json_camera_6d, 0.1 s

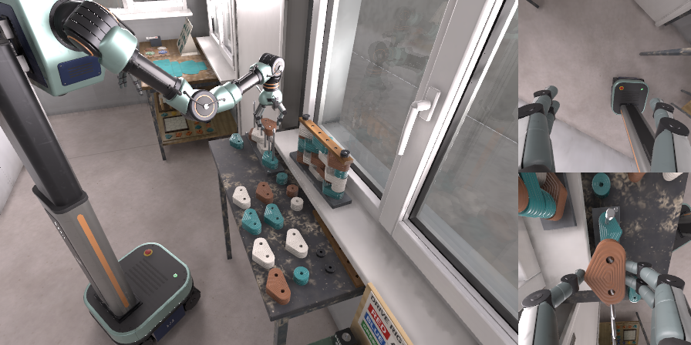R 43 -195 1216, 0 78 63, -95 19 -23, 52, tips 0 -35 145, 12 34 146, -12 34 146. L -620 -407 1483, 0 78 62, 78 39 -49, 126, tips 0 75 145, 12 -74 147, -12 -74 147. Base. Camera 782, 0 -78 -62
{"right": {"position": [0.043, -0.195, 1.216], "rotation": [0.297, 0.598, -0.744, -0.955, 0.186, -0.231], "gripper": 0.052, "thumb": [0.000, -0.035, 0.145], "index": [0.012, 0.034, 0.146], "middle": [-0.012, 0.034, 0.146]}, "left": {"position": [-0.620, -0.407, 1.483], "rotation": [0.622, -0.490, 0.611, 0.783, 0.386, -0.488], "gripper": 0.126, "thumb": [0.000, 0.075, 0.145], "index": [0.012, -0.074, 0.147], "middle": [-0.012, -0.074, 0.147]}, "base": [0.000, 0.000, 0.000]}

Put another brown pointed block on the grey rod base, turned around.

{"right": {"position": [0.044, -0.179, 1.229], "rotation": [0.297, 0.599, -0.744, -0.955, 0.188, -0.230], "gripper": 0.037, "thumb": [0.000, -0.012, 0.139], "index": [0.012, 0.016, 0.143], "middle": [-0.012, 0.017, 0.142]}, "left": {"position": [-0.619, -0.408, 1.483], "rotation": [0.622, -0.489, 0.611, 0.783, 0.387, -0.488], "gripper": 0.126, "thumb": [0.000, 0.075, 0.145], "index": [0.012, -0.074, 0.147], "middle": [-0.012, -0.074, 0.147]}, "base": [0.000, 0.000, 0.000]}
